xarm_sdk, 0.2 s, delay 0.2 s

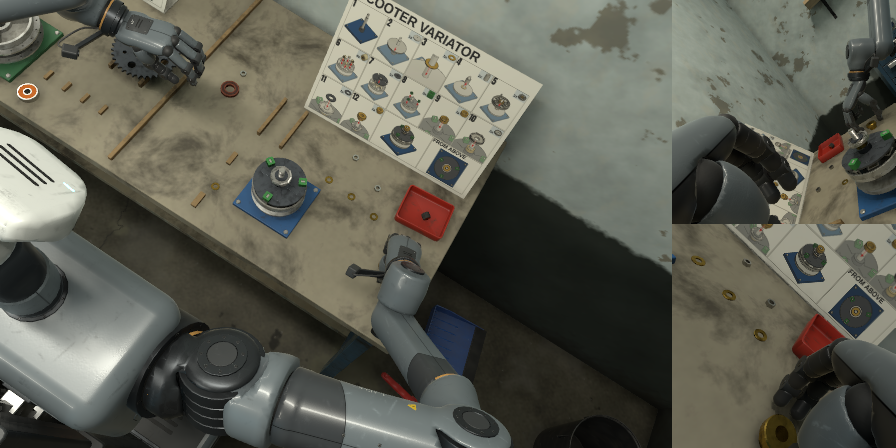R 494 -329 21, 0 0 -100, 98 18 0, 47, tips 17 15 124, 26 79 125, 6 78 125, -13 40 67. L 519 190 186, 16 -51 -84, -25 81 -54, 31, tips 17 -23 123, 26 -70 124, 6 -71 125, -15 -71 121. Base. Camera 23 -277 1106, 41 7 -91, 52 -84 17
right.set_servo_cartesian([493.8, -328.9, 21.3, -179.8, 0.1, 100.5])
right.set_gripper_position(413)
right.move_thumb(16.9, 15.4, 123.6)
right.move_index(26.4, 78.7, 124.6)
right.move_middle(5.6, 78.3, 124.7)
right.move_ring(-13.1, 40.2, 67.0)
left.set_servo_cartesian([519.1, 189.7, 186.0, -147.5, 0.1, -162.8])
left.set_gripper_position(276)
left.move_thumb(16.8, -22.8, 123.5)
left.move_index(25.7, -70.4, 124.4)
left.move_middle(5.6, -70.6, 124.8)
left.move_ring(-14.7, -71.1, 121.1)
base.move(0.0, 0.0, 0.0)

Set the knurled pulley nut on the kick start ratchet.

right.set_servo_cartesian([493.8, -328.8, 20.6, -179.9, 0.1, 100.6])
right.set_gripper_position(326)
right.move_thumb(16.9, 20.4, 123.6)
right.move_index(26.5, 73.7, 124.6)
right.move_middle(5.6, 73.3, 124.7)
right.move_ring(-13.1, 40.0, 67.4)
left.set_servo_cartesian([519.1, 189.8, 185.9, -147.4, 0.1, -162.8])
left.set_gripper_position(272)
left.move_thumb(16.7, -22.8, 123.5)
left.move_index(25.8, -69.8, 124.3)
left.move_middle(5.6, -70.4, 124.8)
left.move_ring(-15.1, -71.0, 121.1)
